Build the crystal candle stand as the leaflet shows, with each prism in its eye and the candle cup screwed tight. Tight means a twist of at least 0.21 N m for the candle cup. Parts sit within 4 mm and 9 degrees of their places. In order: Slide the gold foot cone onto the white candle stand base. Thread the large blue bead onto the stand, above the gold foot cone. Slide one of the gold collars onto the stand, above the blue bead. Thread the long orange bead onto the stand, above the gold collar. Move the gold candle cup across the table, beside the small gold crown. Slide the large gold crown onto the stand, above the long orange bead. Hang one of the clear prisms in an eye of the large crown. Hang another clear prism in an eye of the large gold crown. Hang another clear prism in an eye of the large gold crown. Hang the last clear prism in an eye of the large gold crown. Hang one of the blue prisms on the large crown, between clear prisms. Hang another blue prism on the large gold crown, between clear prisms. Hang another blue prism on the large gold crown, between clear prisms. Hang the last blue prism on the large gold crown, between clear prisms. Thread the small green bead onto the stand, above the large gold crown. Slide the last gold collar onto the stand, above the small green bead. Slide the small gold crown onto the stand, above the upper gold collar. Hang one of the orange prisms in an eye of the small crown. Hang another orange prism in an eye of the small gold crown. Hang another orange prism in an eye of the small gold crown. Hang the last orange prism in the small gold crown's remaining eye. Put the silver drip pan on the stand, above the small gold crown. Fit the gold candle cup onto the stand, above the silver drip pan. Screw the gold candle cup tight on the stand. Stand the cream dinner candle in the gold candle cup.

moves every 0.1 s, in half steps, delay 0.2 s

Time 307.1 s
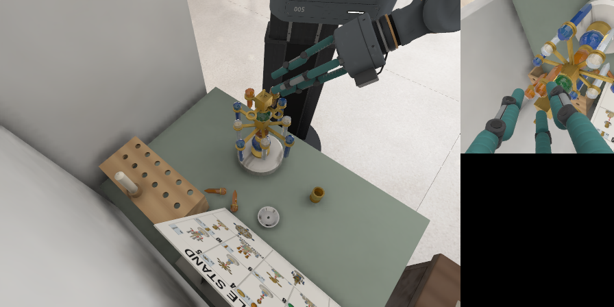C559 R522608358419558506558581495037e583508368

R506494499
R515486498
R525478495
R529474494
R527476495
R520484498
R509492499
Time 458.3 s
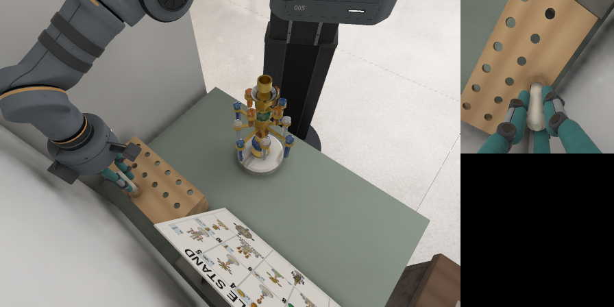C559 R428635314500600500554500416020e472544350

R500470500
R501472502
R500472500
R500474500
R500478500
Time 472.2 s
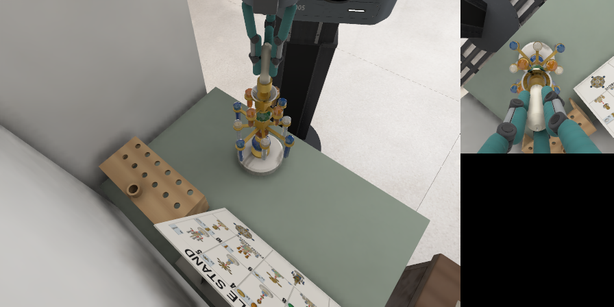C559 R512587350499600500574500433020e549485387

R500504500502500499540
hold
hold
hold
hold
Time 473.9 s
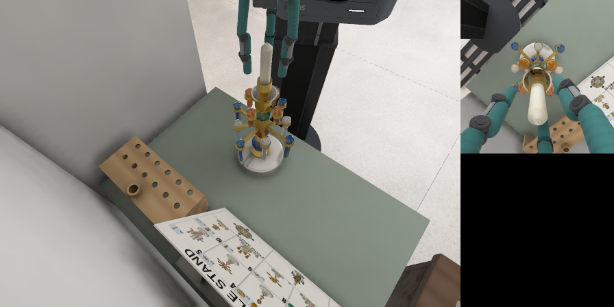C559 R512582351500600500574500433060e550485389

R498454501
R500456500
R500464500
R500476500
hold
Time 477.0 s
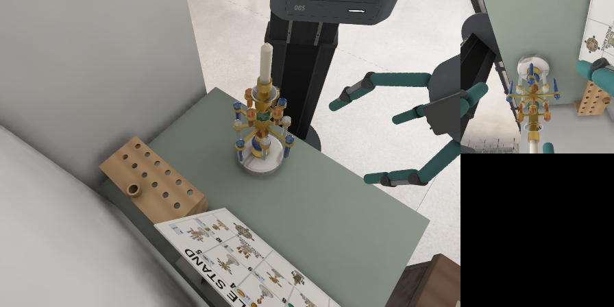C559 R549590309466589531489529405128e571506343

hold
hold
hold
hold
hold
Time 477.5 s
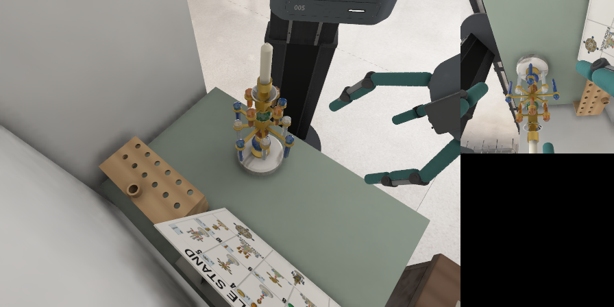C559 R549590310466589530490528405128e571506343

hold
hold
hold
hold
hold
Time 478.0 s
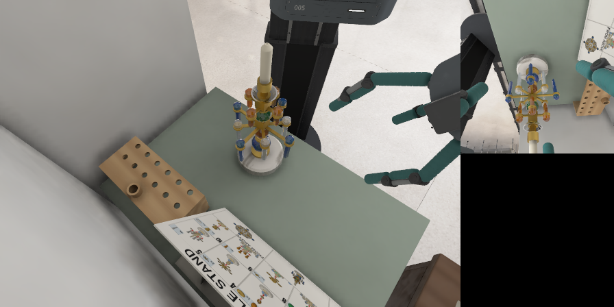C559 R549590310466589530490528405128e571506343

done
